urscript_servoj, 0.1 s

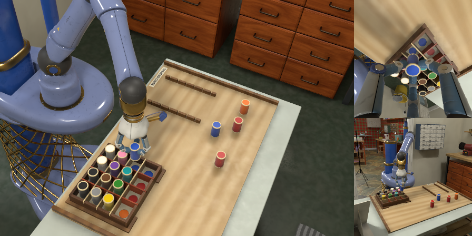R joints -32 27 -64 111 29 60 29, 445 -134 134, 1 0 -100, 29 -96 0, 27, tips 0 -22 145, 18 11 145, -18 11 145. Torso joints 467. Base. Camera 849 -806 1172, -25 61 -75, 90 43 6
servoj([-0.5586, 0.4733, -1.1193, 1.9312, 0.4998, 1.0446, 0.4984])
rq_move(207)
set_thumb([0.000, -0.022, 0.145])
set_index([0.018, 0.011, 0.145])
set_middle([-0.018, 0.011, 0.145])
set_torso([0.467])
set_base([0.000, 0.000, 0.0000])

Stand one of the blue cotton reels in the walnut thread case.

servoj([-0.5555, 0.4786, -1.1164, 1.9348, 0.4999, 1.0402, 0.4967])
rq_move(233)
set_thumb([0.000, -0.001, 0.134])
set_index([-0.008, -0.004, 0.128])
set_middle([0.008, -0.005, 0.128])
set_base([0.000, 0.000, 0.0001])
